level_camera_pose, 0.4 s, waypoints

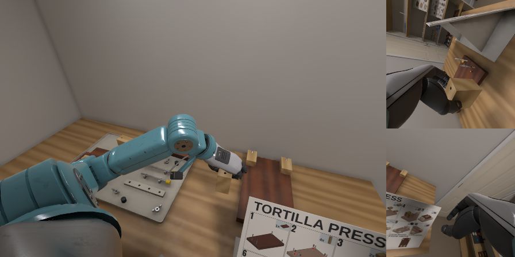R 417 202 6, 0 100 0, 76 0 65, 7, tips 15 31 124, 15 63 125, 7 44 74. L 99 417 378, 13 87 48, -96 -1 28, 35, tips 15 -21 124, 24 -71 125, 6 -71 125. Base. Head 49 35. Camera 607, 0 57 82, 100 0 0
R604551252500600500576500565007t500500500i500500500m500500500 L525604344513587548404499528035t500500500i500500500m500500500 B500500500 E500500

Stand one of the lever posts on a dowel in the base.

L549602335516587547406499534020t501481495i499510498m500510497
